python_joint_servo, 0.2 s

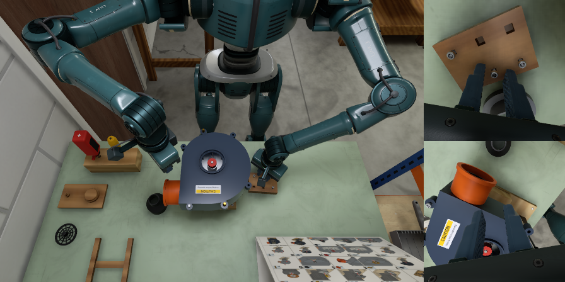R joints 94 51 -95 105 -88 88 -76, 452 -228 1064, 0 0 -100, -76 -64 0, 24. L joints 74 22 -120 94 -111 57 42, 379 85 799, 0 0 -100, -65 -76 0, 24. Torso joints 494. Base. Camera 710 -100 1635, -50 -1 -87, 0 100 -1
right.servo_j([1.641, 0.895, -1.653, 1.839, -1.539, 1.534, -1.329])
right.gripper.move(0.024)
left.servo_j([1.286, 0.379, -2.089, 1.640, -1.934, 0.995, 0.739])
left.gripper.move(0.024)
torso.move(0.494)
base.move(0.000, 0.000, 0.000)

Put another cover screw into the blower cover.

right.servo_j([1.636, 0.896, -1.655, 1.840, -1.541, 1.531, -1.329])
left.servo_j([1.287, 0.380, -2.089, 1.642, -1.934, 0.995, 0.741])
